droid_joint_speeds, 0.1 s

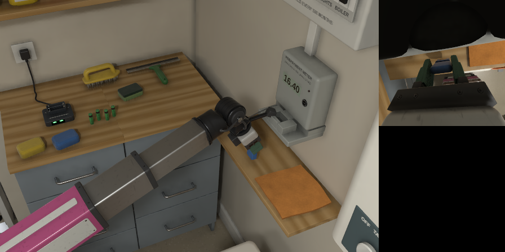R joints -10 105 145 167 -5 -75 10, 842 141 980, 50 0 -87, 0 -100 0, 39. Camera 279 -674 1888, 30 70 -65, 92 -39 0

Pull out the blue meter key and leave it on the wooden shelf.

[0.01, -0.06, 0.008, 0.007, 0.00, 0.06, 0.00, 0.69]
